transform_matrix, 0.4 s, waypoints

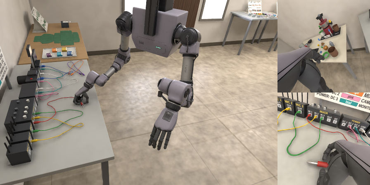R 358 -368 -1, 21 28 -94, 69 -72 -6, 13, tips 16 27 108, 23 66 110, 5 43 74, -11 40 66, -27 37 59. L 522 322 262, 0 0 -100, -100 0 0, 96, tips 15 12 123, 26 -106 124, 5 -106 125, -16 -106 122, -40 -102 103. Base. Camera 1083 529 897, -71 -41 -57, -54 84 6
right matrix: 0.690 0.694 0.207 0.358 0.638 -0.718 0.279 -0.368 0.342 -0.060 -0.938 -0.001; gripper: 0.013; thumb: 0.016 0.027 0.108; index: 0.023 0.066 0.110; middle: 0.005 0.043 0.074; ring: -0.011 0.040 0.066; little: -0.027 0.037 0.059
left matrix: 0.000 -1.000 0.000 0.522 -1.000 0.000 0.000 0.322 0.000 0.000 -1.000 0.262; gripper: 0.096; thumb: 0.015 0.012 0.123; index: 0.026 -0.106 0.124; middle: 0.005 -0.106 0.125; ring: -0.016 -0.106 0.122; little: -0.040 -0.102 0.103
base: 0.000 0.000 0.000

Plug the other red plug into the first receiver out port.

right matrix: 0.690 0.694 0.208 0.358 0.638 -0.718 0.279 -0.369 0.342 -0.060 -0.938 -0.003; gripper: 0.011; thumb: 0.016 0.030 0.108; index: 0.023 0.064 0.109; ring: -0.012 0.041 0.065; little: -0.028 0.037 0.059
left index: 0.026 -0.105 0.124
